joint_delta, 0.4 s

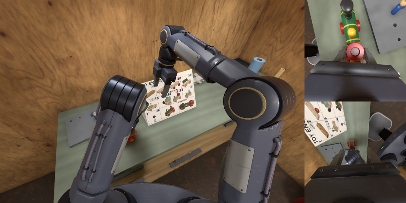R joints -32 40 -1 56 -7 93 92, 496 11 390, -8 15 -99, -87 -49 0, 72. L joints -42 55 -41 101 -15 51 127, 441 208 114, -11 46 -88, 97 24 0, 55. Torso joints 595. Base. Camera 54 7 770, 69 6 -72, 9 -100 0

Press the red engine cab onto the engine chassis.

L507517504501503482506491 B500500500
